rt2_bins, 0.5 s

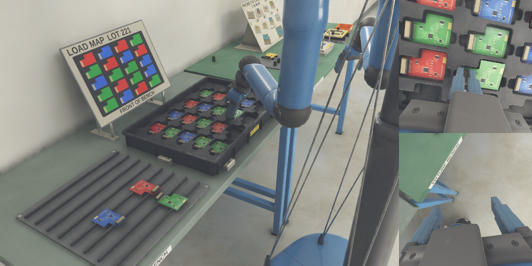R 341 -474 114, 39 -20 -90, -45 -89 0, 94. L 460 108 53, 35 11 -93, 33 -94 1, 10. Base. Camera -486 962 729, 69 -51 -51, -62 -79 -4

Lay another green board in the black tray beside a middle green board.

0 128 128 128 128 128 128 0 130 129 121 125 150 128 188 128 128 128
